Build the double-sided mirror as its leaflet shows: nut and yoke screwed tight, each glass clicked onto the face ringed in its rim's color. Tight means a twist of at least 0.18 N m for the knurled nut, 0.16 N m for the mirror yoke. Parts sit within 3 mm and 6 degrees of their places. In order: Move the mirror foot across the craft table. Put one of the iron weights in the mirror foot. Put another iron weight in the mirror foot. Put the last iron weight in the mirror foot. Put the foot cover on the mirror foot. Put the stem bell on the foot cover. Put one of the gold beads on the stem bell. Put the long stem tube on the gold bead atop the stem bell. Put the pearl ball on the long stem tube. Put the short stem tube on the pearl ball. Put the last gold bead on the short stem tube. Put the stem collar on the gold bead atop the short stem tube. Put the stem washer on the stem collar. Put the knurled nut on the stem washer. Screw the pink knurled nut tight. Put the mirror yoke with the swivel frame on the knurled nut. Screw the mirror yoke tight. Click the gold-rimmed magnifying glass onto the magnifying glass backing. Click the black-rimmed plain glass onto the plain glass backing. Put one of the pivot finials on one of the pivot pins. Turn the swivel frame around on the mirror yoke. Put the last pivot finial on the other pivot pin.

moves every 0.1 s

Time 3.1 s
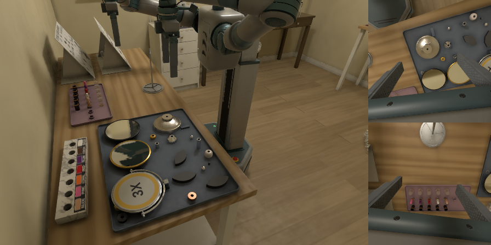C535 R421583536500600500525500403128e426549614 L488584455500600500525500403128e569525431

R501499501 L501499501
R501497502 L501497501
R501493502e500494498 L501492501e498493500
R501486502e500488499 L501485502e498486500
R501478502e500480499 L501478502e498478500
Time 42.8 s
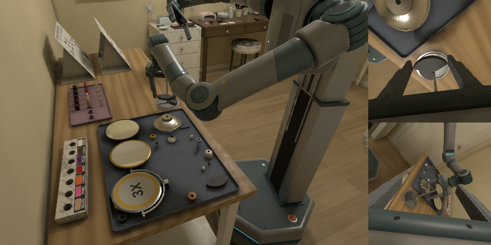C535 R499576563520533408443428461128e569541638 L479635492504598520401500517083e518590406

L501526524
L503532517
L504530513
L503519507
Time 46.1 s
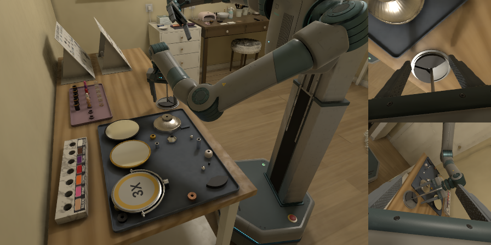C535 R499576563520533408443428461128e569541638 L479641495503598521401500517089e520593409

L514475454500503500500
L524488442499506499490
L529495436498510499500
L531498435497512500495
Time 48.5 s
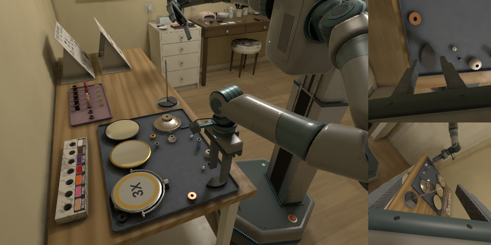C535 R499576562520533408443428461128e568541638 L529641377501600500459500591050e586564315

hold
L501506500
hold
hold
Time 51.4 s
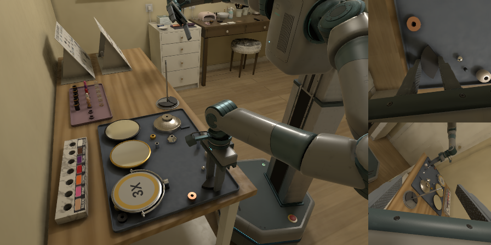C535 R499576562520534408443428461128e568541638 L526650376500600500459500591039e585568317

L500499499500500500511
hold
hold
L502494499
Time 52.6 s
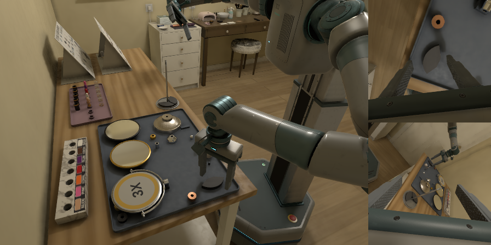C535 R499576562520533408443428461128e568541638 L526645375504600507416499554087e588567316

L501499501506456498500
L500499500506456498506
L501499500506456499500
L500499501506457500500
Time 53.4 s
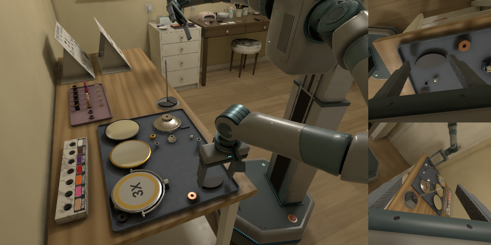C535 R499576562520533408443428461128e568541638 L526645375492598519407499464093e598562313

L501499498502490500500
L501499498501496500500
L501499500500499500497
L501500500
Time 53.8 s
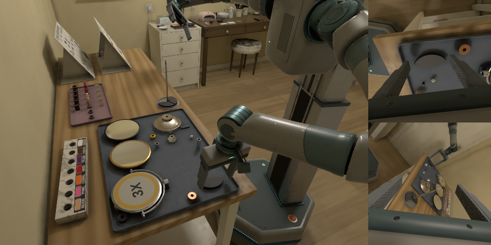C535 R499576562520534408443428461128e568541638 L526645374491598519409500459094e599561312

hold
hold
hold
L501504500
L501508500
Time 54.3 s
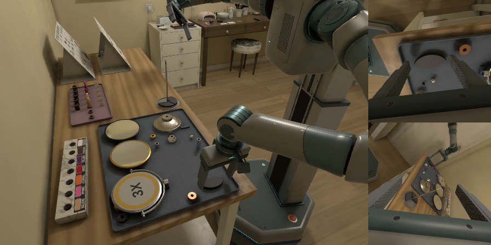C535 R499576562520534408443428461128e568541638 L526645375491598519409500459094e599561312

L501511500
L500511500
L500508500
hold
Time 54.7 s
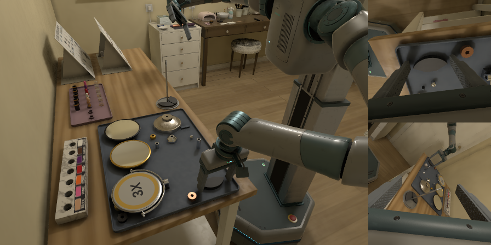C535 R499576562520534408443428461128e568541638 L526649375491598519409500459094e599563313

hold
hold
L501499500500500500460
L501499500500500500460
L501499500500500500460
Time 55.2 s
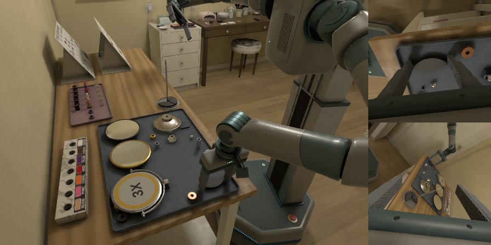C535 R499576562520534408443428461128e568541638 L526649375491598519409500459083e598563313

L501499500500500500490
L501497500500500500490
L501487500500500500490
L500474499
L500460499
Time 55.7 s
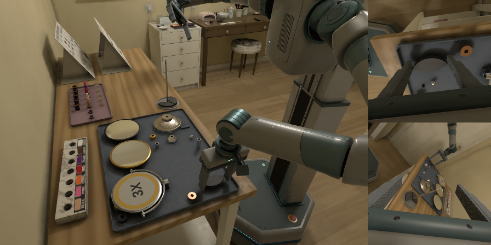C535 R499576562520534408443428461128e568541638 L526646375491598519409500459083e599562312

L501453500
L502456500
L501464500
L501478500
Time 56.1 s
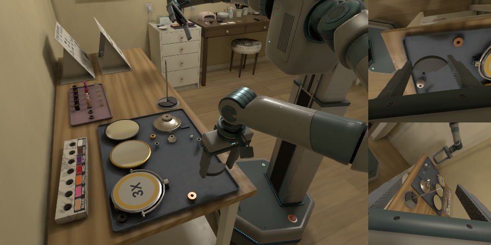C535 R499576562520533408443428461128e568541638 L526631375491598519409500459083e600557311

L501489500
L501496500
hold
hold
hold
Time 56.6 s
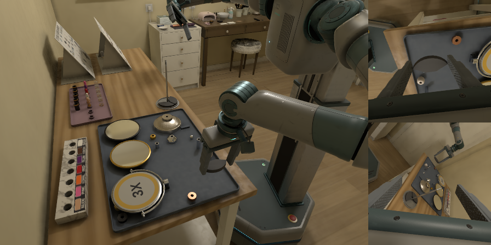C535 R499576562520534408443428461128e568541638 L526629375491598519409500459083e600556311

R502499498 B500499500
R503499496 B501496500
R504499493 B502494500
R505500492 B503491500
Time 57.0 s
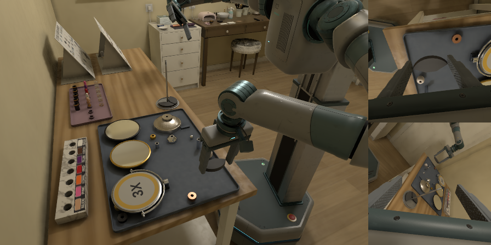C535 R499576562520534408443428461128e568541640 L525629376491598519409500459083e599556312

R505500489 B503489500
R506499487 B503487500
R508499485 B504487499
R509499483 B504486499
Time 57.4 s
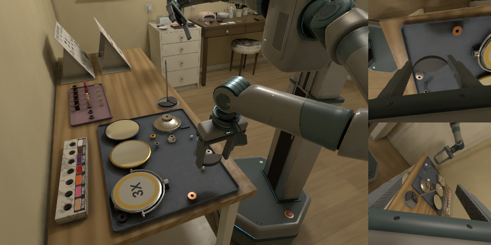C535 R499576563520534408443428461128e567541645 L523629382491598519409500459083e597556317

R508499482 B504485500
R507499482 B504485500
R508499484 B505486499
R507499484 B504487499
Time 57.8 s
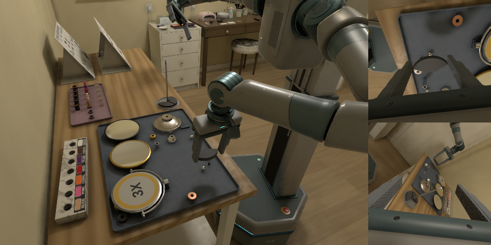C535 R499576563520534408443428461128e565541651 L520629388491598519409500459083e594556323

R507499485 B503488500
R506499487 B503490500
R506499490 B502493500
R504499493 B501495500
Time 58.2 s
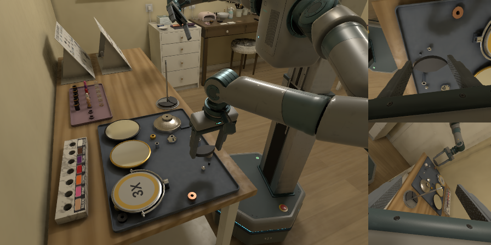C535 R499576563520533408443428461128e564541655 L519629392491598519409500459083e592556327

hold
hold
hold
R501499499
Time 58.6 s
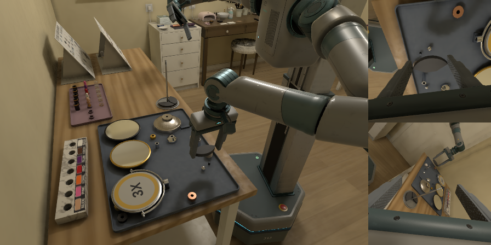C535 R499576563520534408443428461128e564541656 L519629392491598519409500459083e592556328

hold
hold
L495499513
L489500528500501500500
L482501544500504500500
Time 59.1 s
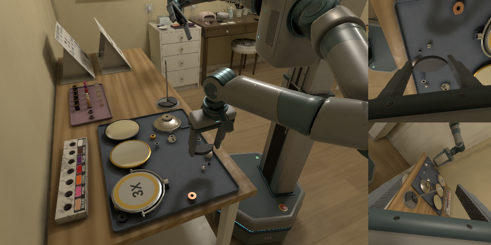C535 R499576562520534408443428461128e564541656 L517629395491598519409500459083e589559329

L478501553500508500500
L476501559500513500500
L475501562500516501500
L475501562501518501500e436530538
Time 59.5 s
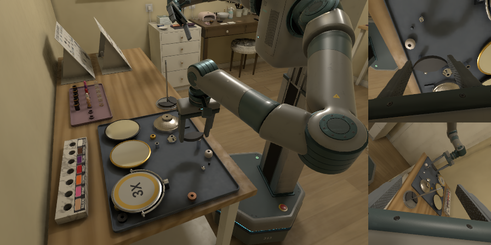C535 R499576562520534408443428461128e564541656 L509630414494598520404500471083e569572338

L475502562501520501500e438525541
L475502562501521501500e439521545
L475502562500522501500e440518549
L475501562500523501500
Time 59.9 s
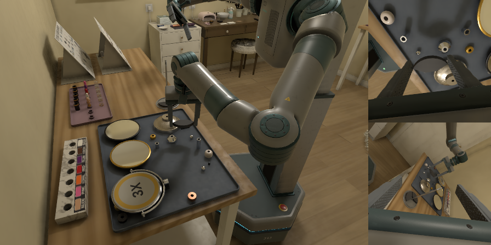C535 R499576563520534408443428461128e564541656 L500631435499598521400500495083e548580352

L475501561500523501500
L475501561501523501500
L475500560501523501500
L475500560501522501500
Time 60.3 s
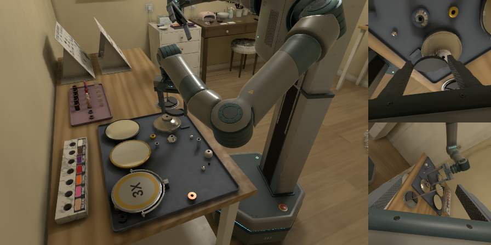C535 R499576563520534408443428461128e564541656 L491632456505598521403500523083e530584371

L475500561500521501500
L475501561500518501500
L475501560500516501500
L476501556501513501500
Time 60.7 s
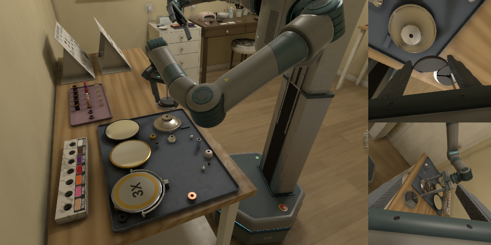C535 R499576563520534408443428461128e564541656 L481633477510598519411500545083e516583392

L478502552501510501500
L482505541
L486509531500504501500
L488509521501512501500
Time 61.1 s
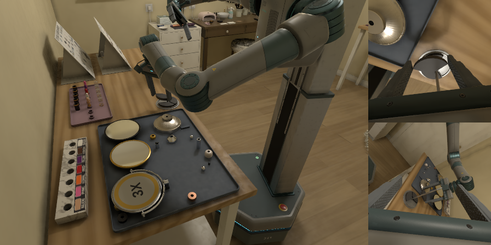C535 R499576563520533408443428461128e564541656 L474635493511598518415500553083e510582408

L489508515501523501500
L488505513501534500500
L488502514500540500500
L490500516500543501500
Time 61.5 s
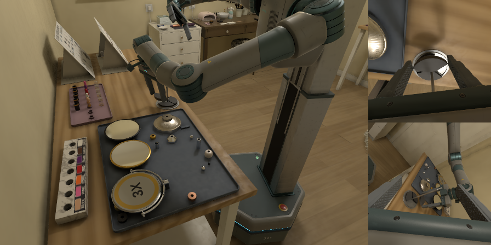C535 R499576563520534408443428461128e564541656 L470638498517598514438500579083e506578419

L492498518500545501500
L495498519500545501500
L497497519500545501500
L500498519500545501500
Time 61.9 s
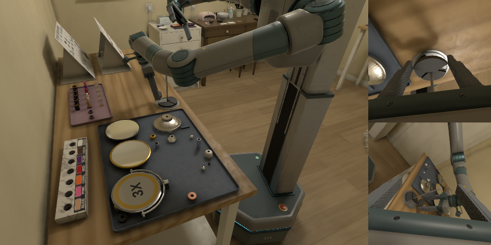C535 R499576563520533408443428461128e564541656 L467638505521598503487500599083e503572433

L502498519500545501500
L505498519500545501500
L508499518500544501500
L513506512500539500500
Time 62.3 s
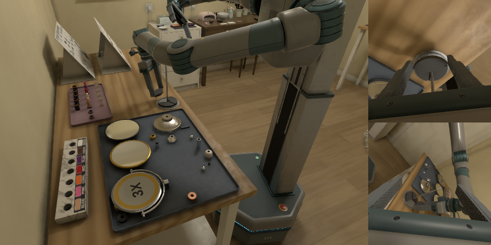C535 R499576563520533408443428461128e564541656 L468638512519598492539500592083e502567446

L516514506500531500500
L516521499501519500500
L513523495501509500500
L509517494500503499500
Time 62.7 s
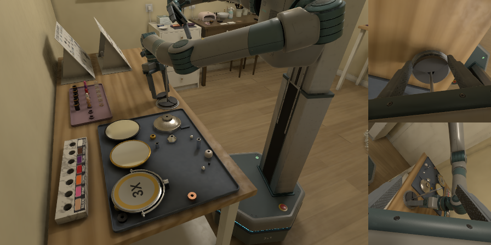C535 R499576563520533408443428461128e564541656 L473645513516598487563500577083e503570447

hold
L502501499
hold
hold
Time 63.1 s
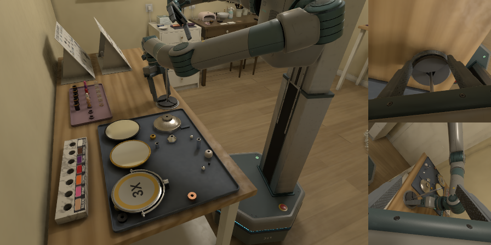C535 R499576563520533408443428461128e564541656 L474647512516598486564500577083e504571447

hold
L501499498
L501500498501500501500
L501502497501501501500
L501503497
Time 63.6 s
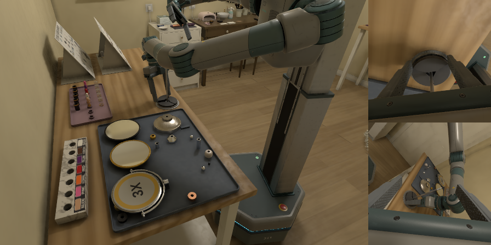C535 R499576563520533408443428461128e564541656 L474648512516598487564500577083e504572446

L501503497501501500500
L501503498
L501498499500500500500
hold
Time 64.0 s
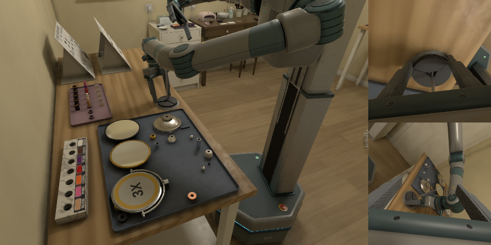C535 R499576563520533408443428461128e564541656 L474648512516598488565499576083e504572445

hold
hold
hold
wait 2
L501499499501499500500
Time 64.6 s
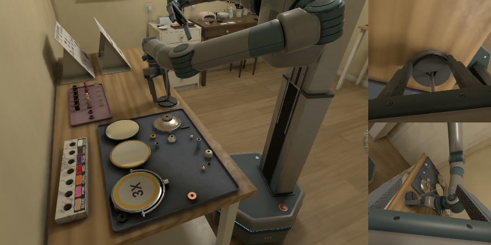C535 R499576563520533408443428461128e564541656 L474648512516598487565500576083e504572445

L501500498
L501502498
L501503498
L501498499
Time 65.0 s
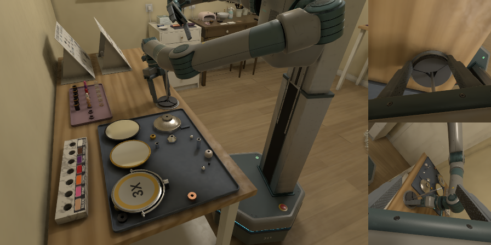C535 R499576563520533408443428461128e564541656 L474649512516598489564498577083e504572445

hold
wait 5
L502499499
L502500499
L502501498
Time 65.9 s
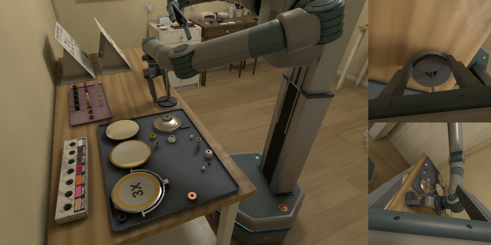C535 R499576563520533408443428461128e564541656 L474648512516598488564499577083e504572445

L502503498
L501498499
hold
hold
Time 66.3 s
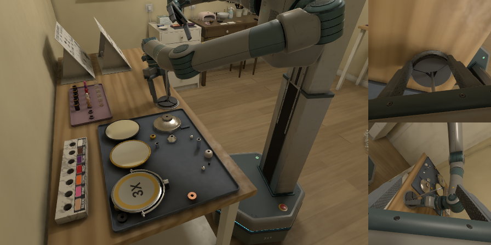C535 R499576563520533408443428461128e564541656 L474648512516598489564498577083e504572445

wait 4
L502499499
L502500499
L502501499
L501503499
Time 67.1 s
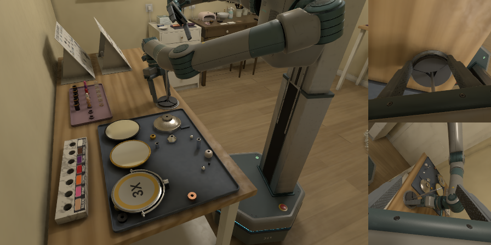C535 R499576563520533408443428461128e564541656 L474648512516598489564498577083e504572445

L501498499
hold
hold
hold
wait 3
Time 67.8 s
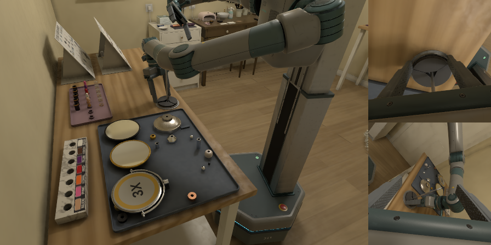C535 R499576563520533408443428461128e564541656 L474648512516598488564499577083e504572445

L502499499
L502500499
L502501499
L501503499
L501498499
hold
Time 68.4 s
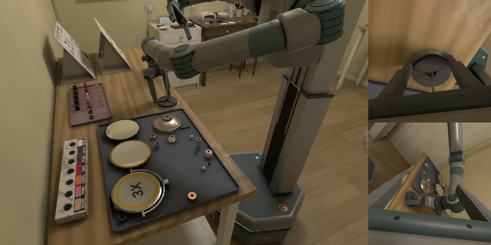C535 R499576563520533408443428461128e564541656 L474648512516598489564498577083e504572445

hold
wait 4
L501499499
L501500500
L501501499
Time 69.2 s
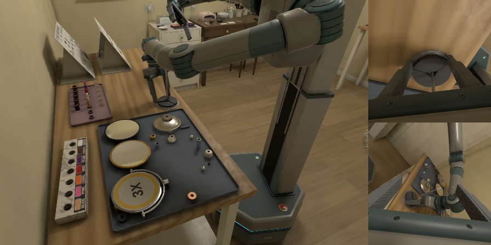C535 R499576563520533408443428461128e564541656 L474648512516598488564499577083e504572445

L501503499
L501498499
hold
hold
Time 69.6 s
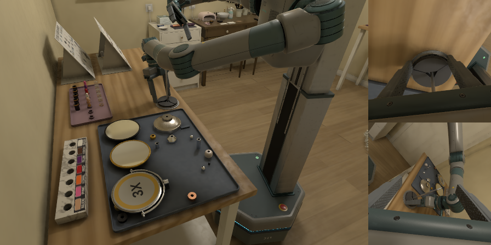C535 R499576563520533408443428461128e564541656 L474648512516598488564499577083e504572445

hold
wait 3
L501499500
L501500500501500499500
L501502500
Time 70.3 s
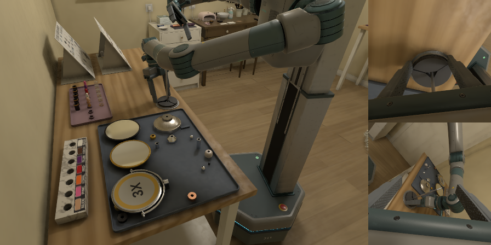C535 R499576563520533408443428461128e564541656 L474648512516598489564498577083e504572445

L501503500
hold
L501498499
hold
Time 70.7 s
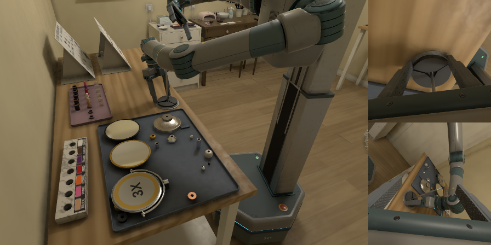C535 R499576563520533408443428461128e564541656 L474649512517598489564497577083e504572445

hold
hold
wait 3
L502499499499499501514
L502499498499499501506
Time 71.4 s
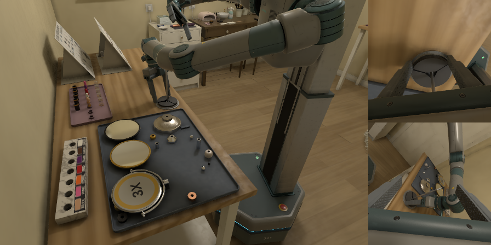C535 R499576563520533408443428461128e564541656 L474648512517598489564498577091e504572445

L502500499
hold
hold
L501499499
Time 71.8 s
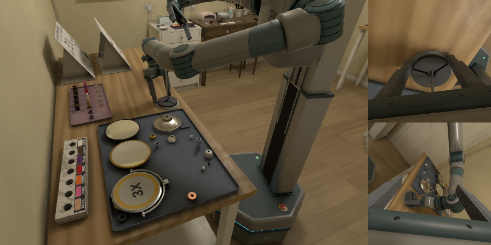C535 R499576563520533408443428461128e564541656 L474649512516598488563499577089e504572445

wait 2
L499488500
L496477502500499500500
L490467504500494500500
L486466504500487500500
